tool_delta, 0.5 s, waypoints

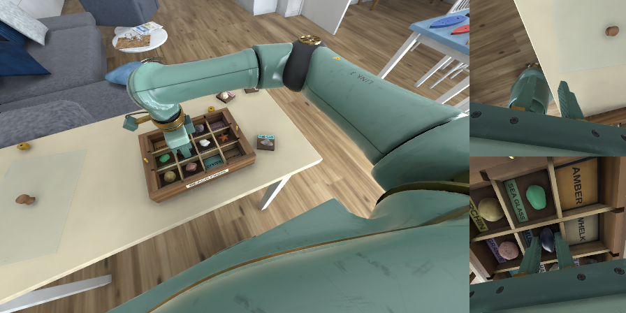R -148 395 254, 0 100 1, -41 -1 91, 23. L -466 252 -54, 1 100 0, 16 0 99, 36. Base. Camera 1229, 0 86 50, 100 0 0

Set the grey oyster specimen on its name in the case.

R494498458500500504500 B500500500
